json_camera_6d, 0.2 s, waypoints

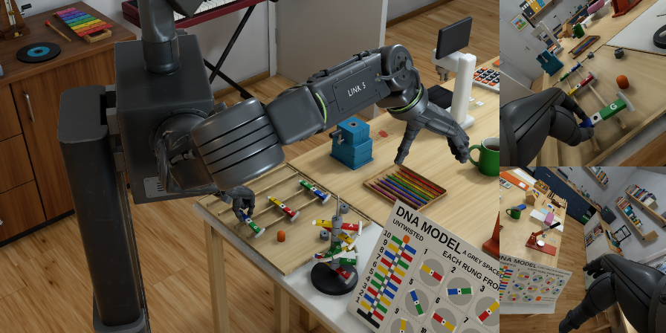R 295 -19 1140, 3 81 58, 98 -13 13, 81, tips 13 -10 103, 18 89 104, 3 89 105, -11 90 102, -24 88 86. L -11 137 1906, 10 85 51, -80 38 -47, 4, tips 13 -26 104, 14 -47 105, 6 -37 59, -8 -33 53, -17 -33 48. Base. Camera 1266, -4 -81 -58
{"right": {"position": [0.295, -0.019, 1.140], "rotation": [-0.178, -0.569, 0.803, 0.984, -0.130, 0.125], "gripper": 0.081, "thumb": [0.013, -0.010, 0.103], "index": [0.018, 0.089, 0.104], "middle": [0.003, 0.089, 0.105], "ring": [-0.011, 0.090, 0.102], "little": [-0.024, 0.088, 0.086]}, "left": {"position": [-0.011, 0.137, 1.906], "rotation": [0.593, 0.362, -0.719, -0.799, 0.377, -0.469], "gripper": 0.004, "thumb": [0.013, -0.026, 0.104], "index": [0.014, -0.047, 0.105], "middle": [0.006, -0.037, 0.059], "ring": [-0.008, -0.033, 0.053], "little": [-0.017, -0.033, 0.048]}, "base": [0.000, 0.000, 0.000]}

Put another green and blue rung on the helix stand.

{"right": {"position": [0.295, -0.019, 1.140], "rotation": [-0.177, -0.569, 0.803, 0.984, -0.130, 0.125], "gripper": 0.081, "thumb": [0.013, -0.010, 0.103], "index": [0.018, 0.089, 0.104], "middle": [0.003, 0.089, 0.105], "ring": [-0.011, 0.090, 0.102], "little": [-0.024, 0.088, 0.086]}, "left": {"position": [0.011, 0.105, 1.858], "rotation": [0.375, 0.441, -0.816, -0.924, 0.251, -0.289], "gripper": 0.000, "thumb": [0.014, -0.038, 0.100], "index": [0.015, -0.034, 0.100], "middle": [0.006, -0.037, 0.057], "ring": [-0.008, -0.033, 0.051], "little": [-0.017, -0.033, 0.047]}, "base": [0.000, 0.000, 0.000]}
